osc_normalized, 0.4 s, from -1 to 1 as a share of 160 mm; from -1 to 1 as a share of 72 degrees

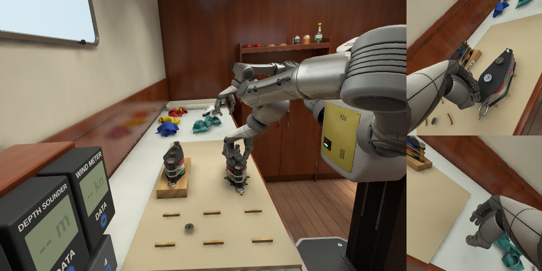R 500 -424 975, 0 0 -100, 100 0 0, 35, tips 14 25 134, 26 76 135, 7 76 135, -11 44 71. L 499 95 925, 0 0 -100, -89 46 -1, 6, tips 17 -40 133, 25 -59 134, 6 -66 135, -11 -46 62. Base. Camera 593 818 1269, 3 -95 -32, -100 -1 -6

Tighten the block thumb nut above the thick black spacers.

[0.002, 0.001, -0.001, 0.000, 0.000, 0.000, 0.33, 0.000, 0.000, 0.000, 0.000, 0.000, 0.000, 0.000, 0.000, 0.000, 0.000, 0.000, 0.000, 0.002, -0.002, 0.035, 0.000, 0.000, 0.000, 0.14, -0.031, 0.250, 0.054, 0.011, -0.161, 0.026, 0.001, -0.158, 0.031, 0.000, 0.013, 0.048, 0.000, 0.000, 0.000]
